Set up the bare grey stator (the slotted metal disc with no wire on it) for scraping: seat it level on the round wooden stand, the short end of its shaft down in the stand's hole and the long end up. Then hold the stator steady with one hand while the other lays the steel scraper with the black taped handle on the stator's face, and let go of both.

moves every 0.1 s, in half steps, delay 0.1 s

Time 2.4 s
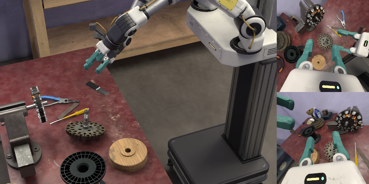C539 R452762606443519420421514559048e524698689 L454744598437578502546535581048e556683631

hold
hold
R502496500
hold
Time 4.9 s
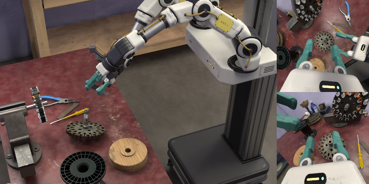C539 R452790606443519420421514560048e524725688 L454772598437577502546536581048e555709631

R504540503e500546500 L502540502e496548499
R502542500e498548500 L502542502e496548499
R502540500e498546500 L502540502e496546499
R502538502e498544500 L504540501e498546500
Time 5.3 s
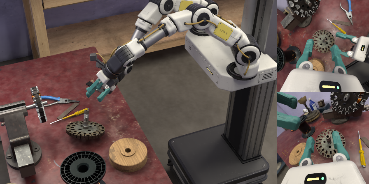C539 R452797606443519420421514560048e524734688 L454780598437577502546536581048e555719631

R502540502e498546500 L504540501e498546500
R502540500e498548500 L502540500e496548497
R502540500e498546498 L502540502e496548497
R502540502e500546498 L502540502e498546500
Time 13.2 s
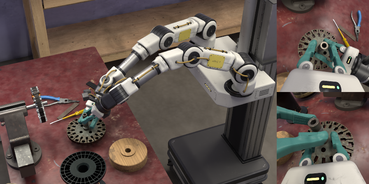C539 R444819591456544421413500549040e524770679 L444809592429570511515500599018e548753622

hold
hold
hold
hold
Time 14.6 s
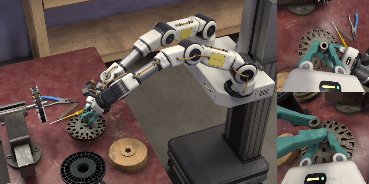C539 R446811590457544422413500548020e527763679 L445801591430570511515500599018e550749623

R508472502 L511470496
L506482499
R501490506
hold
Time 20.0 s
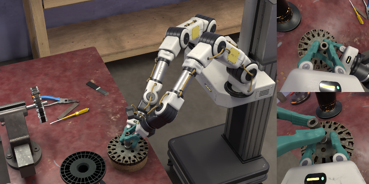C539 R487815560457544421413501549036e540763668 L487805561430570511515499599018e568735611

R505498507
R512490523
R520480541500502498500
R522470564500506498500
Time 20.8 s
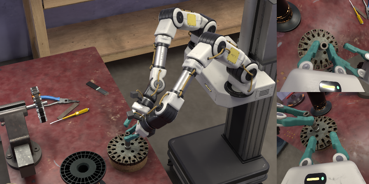C539 R489810581446545429421502562036e534745683 L487805561430570511515499599018e568735611

R466512577503540496500
R469510573503538496500
R469510573503538496500
R469510571501540496500e498496508
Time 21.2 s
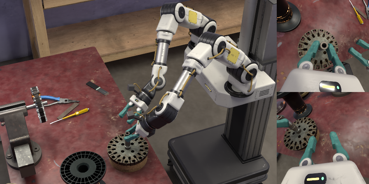C539 R482813596430548447441503580036e536742685 L487805561430570511515499599018e568735611

R470508569501540496505e497498505
R472508570503540496500e502498500
R474510568503540496504e514494491
R474510568503540496500e522496484
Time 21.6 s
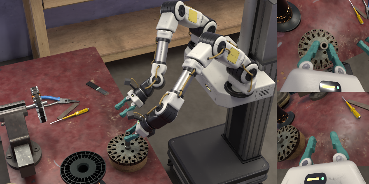C539 R476815610420550468465504594041e537740685 L487805561430570511515499599018e568735611

R474506568500540498500e522496482
R474508570500540498500e520500482
R474508570503540496505e518502481
R476508571503540496500e516506481
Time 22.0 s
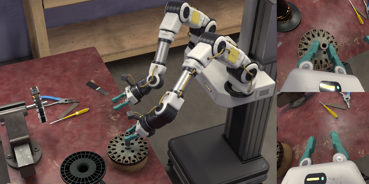C539 R470818625415552494495503600040e541739682 L487805561430570511515499599018e568735611

R476506569501540496507e514508482
R476508571501540496500e510510482
R475508573503540496500e507512483
R475508575503538496500e504516482
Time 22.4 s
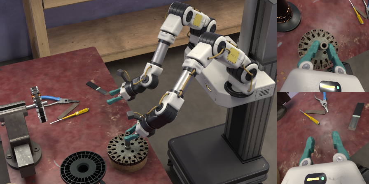C539 R465819637417554515519502598047e544741679 L487805561430570511515499599018e568735611

R473508576500538498500e501518484
R472508580500540498500e497520485
R471510584501538496505e493522486
R469510585501528496500e496518487
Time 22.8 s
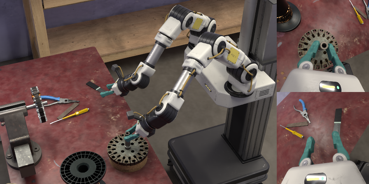C539 R459822653426556537545501589047e543744676 L487805561430570511515499599018e568735611

R469510585500518498500e500514490
R473508574500510500500e497508495
R481506555500504500497
R490500531
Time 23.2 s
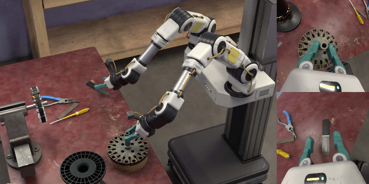C539 R453824668430556543552500585052e543745675 L487805561430570511515499599018e568735611

hold
R501498504
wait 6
R500498500
hold
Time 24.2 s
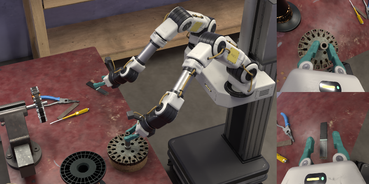C539 R452824669430556543552500585049e543745676 L487805561430570511515499599018e568735611

hold
hold
R490510510
R478524518
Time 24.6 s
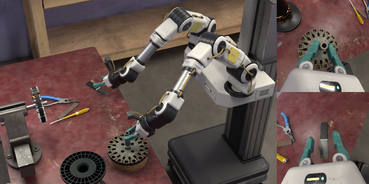C539 R451825670430556543552500585049e542746676 L487805561430570511515499599018e568735611

R476534520
R480534516
R488528510
R497518505
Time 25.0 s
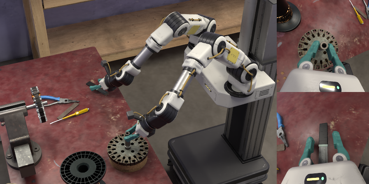C539 R446832672430556543553500585049e538752674 L487805561430571511515499599018e568735611

hold
hold
R502506502500500500490
R502506502500500500490
R502506502500500500490
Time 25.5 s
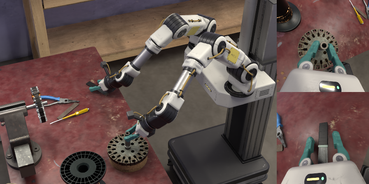C539 R446833672429556544552500585049e538753674 L487805561430570511515499599018e568735611

hold
hold
R501506504498500498490
R501506504498498498490
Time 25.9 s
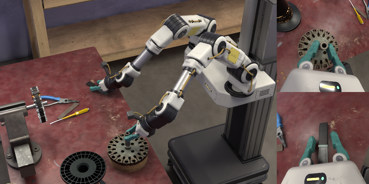C539 R446832672429555544553500585040e538753674 L487805561430570511515499599018e568735611

R501506504498498498490
hold
hold
R501506504498500500490
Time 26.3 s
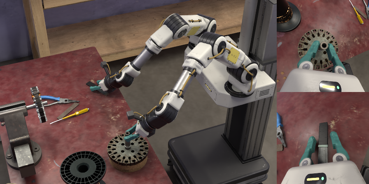C539 R446832672429556543552500585031e538752674 L487805561430570511515499599018e568735611

R501506504500500500491
R500506502500500500493
hold
hold
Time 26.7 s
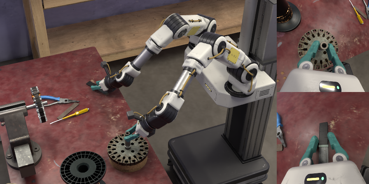C539 R447833673429556543552500585025e538752674 L487805561430570511515499599018e568735611

hold
R502490500
R502476498
R504458493
R509452484
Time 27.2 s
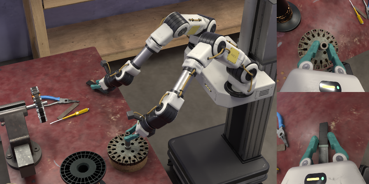C539 R447828672429556543552500585025e539749675 L487805561430570511515499599018e568735611

R511458478
R510468480
R506482489
R502492498
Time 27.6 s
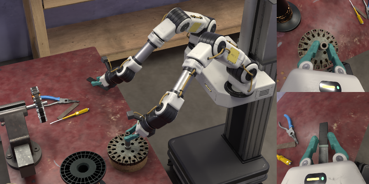C539 R448822667429556543552500585025e541746676 L487805561430570511515499599018e568735611

hold
hold
R509494475500490500500
R516490448500480500500
R522488429500470500500
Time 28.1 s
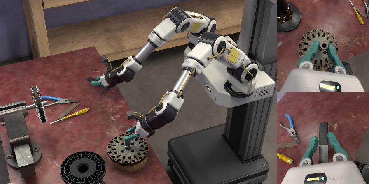C539 R449821664427556540548500588025e543746676 L487805561430570511515499599018e568735611

R524488419500464500500
R527488418500460500500
R526486420498460502500
R523486425498462502500
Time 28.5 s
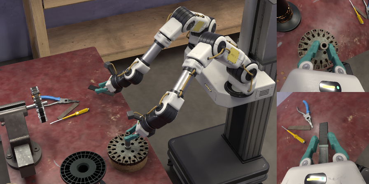C539 R454819647420556520524499597025e548743674 L487805561430570511515499599018e568735611

R523488425498460500500
R523488427500460500500
R525488427500460500500
R524486429498460500500
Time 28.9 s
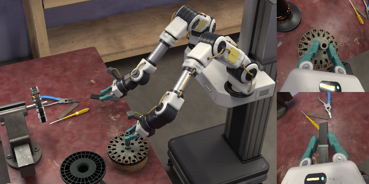C539 R459817631417556497496500600025e551742673 L487805561430570511515499599018e568735611

R522486429498460500500
R522486429500460500500
R524488429500460500500
R526488430498460500500
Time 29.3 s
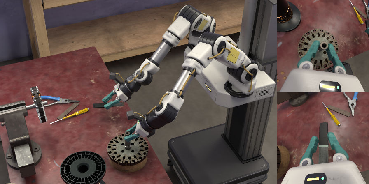C539 R463815615422556474468499595025e553742673 L487805561430570511515499599018e568735611

R525486427498460502500
R525486425498460502500
R526486422498460500500e501522484
R529484418500462500500e509534473
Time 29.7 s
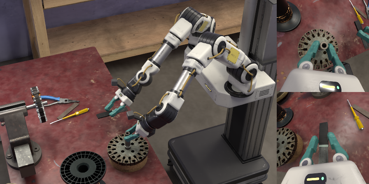C539 R469813600432556453443500582025e554745670 L487805561430570511515499599018e568735611

R529482414500462500500e508542469
R531488408498466502500e505554466
R526494409498474502500e499568465
R522502423
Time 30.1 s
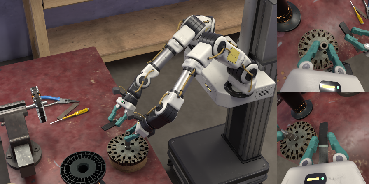C539 R474811581446556437424500565025e556755663 L487805561430571511515499599018e568735612

R517508446498496500500
R510506469
hold
hold
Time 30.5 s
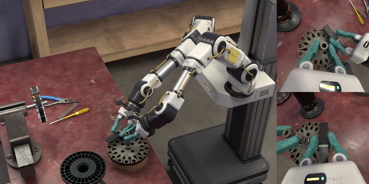C539 R477813571449556435422500562025e557764660 L487805561430571511515499599018e568735612

hold
hold
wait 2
R503496507
hold
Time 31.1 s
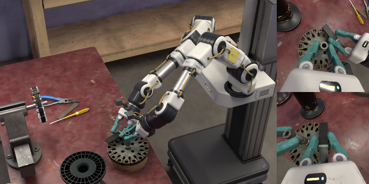C539 R477813571448556435422500562025e557764660 L487805561430571511515499599018e568735612

hold
hold
R503506496
R504514491
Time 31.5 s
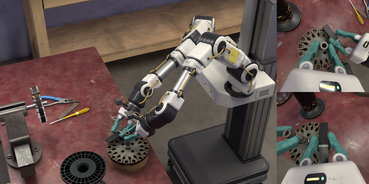C539 R477813571449556435422501562025e557764660 L487805561430571511515499599018e568735612

R504518489
R504518491
R503514496
R502508502
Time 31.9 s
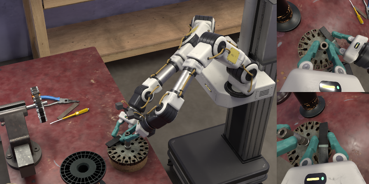C539 R478817568449556435422500562025e556769659 L487805561430571511515499599018e568735612

R504502503
hold
hold
R501500504500498500515
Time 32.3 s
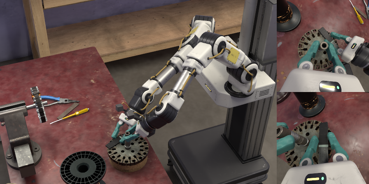C539 R478818568448556435422500562025e556769659 L487805561430571511515499599018e568735611

R501500504500498500511
R501500504500500500500
hold
hold
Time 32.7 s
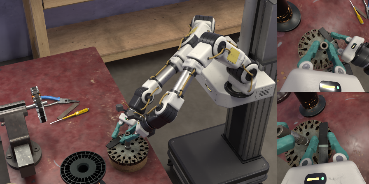C539 R478818568448555435421500562027e555769659 L487805561430571511515499599018e568735611

hold
R504490511 L502500502500500500518
R510470522
R513452546 L508492502
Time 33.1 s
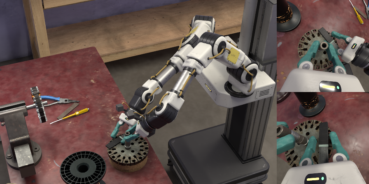C539 R478815570448555435422500562036e557765659 L487805561430570511515499599018e568735611

R514452574 L522480500
R516456593500500500518e487378567 L539460498
R519462600 L550448496
R516470595502500498536 L555444493500500500518
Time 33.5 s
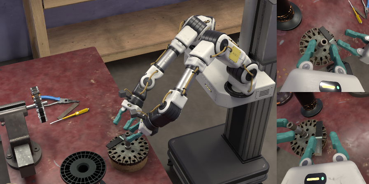C539 R481807584448555435422500562036e558742670 L492800560430570511515499599036e572730613

R513476578 L559442491
R509482559 L557444491500502500522
R504490533 L546452495
R500498512500500500500 L531466496
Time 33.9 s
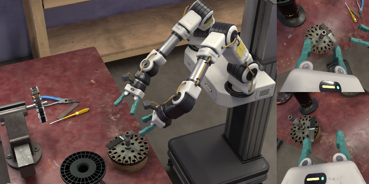C539 R483802598448556435422500562072e563735675 L505787558429570511516500599072e580725616

L515482499
hold
hold
hold
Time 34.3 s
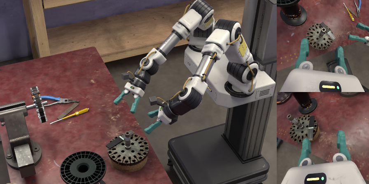C539 R483803598448556435422500562072e563736675 L506785558430570512516499599072e581724617

hold
hold
hold
hold
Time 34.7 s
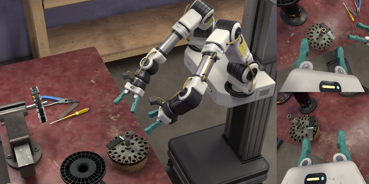C539 R483802598448556435422500562072e563735675 L506785558430570512516499599072e581724617

hold
hold
hold
hold
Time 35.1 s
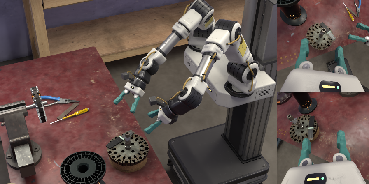C539 R483802598448556435422500562072e563735675 L506785558430570512516499599072e581724617

done
